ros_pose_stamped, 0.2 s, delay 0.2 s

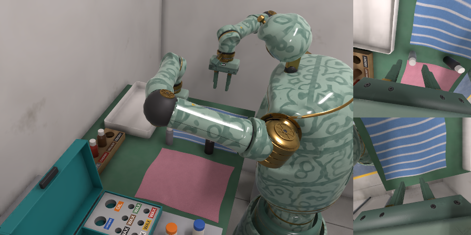R 389 -207 126, -1 7 -100, 100 7 -1, 38. L 489 75 117, 0 1 -100, -100 -9 -1, 52. Base. Camera 93 1003 869, 30 -75 -60, -91 -40 5
right_pose: {position: {x: 0.3894, y: -0.2069, z: 0.1255}, orientation: {x: -0.682, y: -0.730, z: -0.022, w: 0.031}}
right_gripper: {position: 0.0378}
left_pose: {position: {x: 0.4888, y: 0.0746, z: 0.1167}, orientation: {x: -0.739, y: 0.673, z: 0.002, w: 0.005}}
left_gripper: {position: 0.0524}
base: {forward: 0.0000, left: 0.0000, turn_left: 0.000}

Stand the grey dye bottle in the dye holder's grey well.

left_pose: {position: {x: 0.4881, y: 0.0759, z: 0.1026}, orientation: {x: -0.739, y: 0.674, z: 0.001, w: 0.004}}
base: {forward: 0.0001, left: 0.0000, turn_left: 0.000}
